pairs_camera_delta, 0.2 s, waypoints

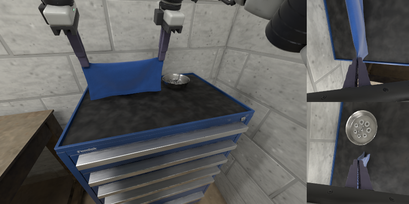R 34 -193 484, -11 59 80, 29 79 -54, 4. L -244 -142 406, -12 59 80, 29 79 -54, 4. Camera 1242, 0 -84 -55

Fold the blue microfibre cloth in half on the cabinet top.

R: position x=+0 y=-3 z=-1 rotation rx=+0.5 ry=+0.0 rz=+0.1 grip=-2 | L: position x=+0 y=-3 z=-1 rotation rx=+0.3 ry=-0.1 rz=+0.3 grip=-1
